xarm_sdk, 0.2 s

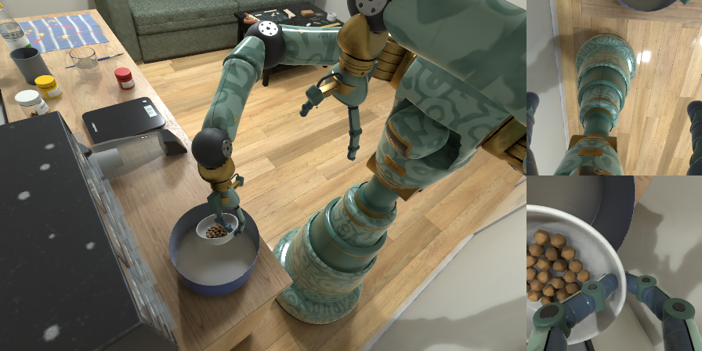R 483 -74 961, 5 52 -85, -56 72 41, 0, tips 0 -2 95, 0 6 96. L 356 -44 1193, 0 0 -100, 0 -100 0, 83, tips 0 50 96, 0 -49 97. Camera 615 112 1436, -43 -44 -78, -81 58 12
right.set_servo_cartesian([483.5, -74.0, 961.3, 154.6, 19.3, -151.0])
right.set_gripper_position(0)
right.move_thumb(0.0, -2.4, 95.0)
right.move_index(0.0, 5.6, 96.5)
left.set_servo_cartesian([355.6, -43.6, 1192.9, -179.9, 0.1, 0.0])
left.set_gripper_position(850)
left.move_thumb(0.0, 49.7, 96.4)
left.move_index(0.0, -49.3, 96.7)

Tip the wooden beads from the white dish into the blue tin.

right.set_servo_cartesian([484.3, -74.3, 965.0, 148.2, 24.7, -155.4])
right.move_thumb(0.0, 20.8, 75.7)
right.move_index(0.0, -28.5, 61.5)
left.set_servo_cartesian([355.5, -43.7, 1193.0, -179.9, 0.1, 0.0])
